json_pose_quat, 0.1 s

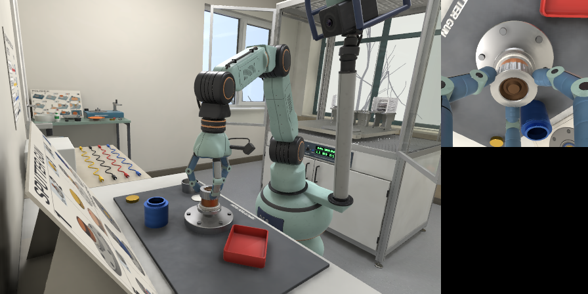R 455 157 100, -1 -1 -100, 98 19 -1, 45, tips 0 -31 146, 24 17 145, -29 14 146. Base. Camera 811 653 351, -59 -77 -23, -80 60 5
{"arm": {"position": [0.455, 0.157, 0.100], "rotation": [0.001, 0.638, 0.770, -0.006], "gripper": 0.045, "thumb": [0.000, -0.031, 0.146], "index": [0.024, 0.017, 0.145], "middle": [-0.029, 0.014, 0.146]}, "base": [0.000, 0.000, 0.000]}

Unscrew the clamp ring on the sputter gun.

{"arm": {"position": [0.455, 0.156, 0.101], "rotation": [-0.002, 0.444, 0.896, -0.004], "gripper": 0.030, "thumb": [0.000, -0.012, 0.138], "index": [0.004, 0.001, 0.134], "middle": [-0.001, 0.003, 0.133]}}
